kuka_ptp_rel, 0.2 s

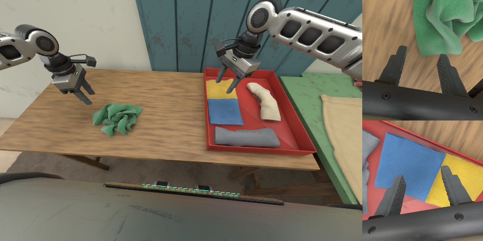R joints 83 35 -81 91 90 -89 -71, 479 -125 952, -2 15 -99, 81 59 7, 52. L joints 83 74 -91 98 87 -83 -51, 417 408 903, 0 0 -100, -96 -26 0, 46. Torso joints 409. Base. Head 5 58. Camera 109 6 1268, 53 5 -85, 9 -100 0

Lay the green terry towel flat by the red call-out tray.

R: PTP_REL {A1 -0.92, A2 -4.09, A3 0.38, A4 -0.13, A5 -0.83, A6 1.54, A7 9.76}
R: GRIP(48.2)
L: PTP_REL {A1 -0.36, A2 0.72, A3 0.04, A4 0.54, A5 -0.06, A6 0.33, A7 2.43}
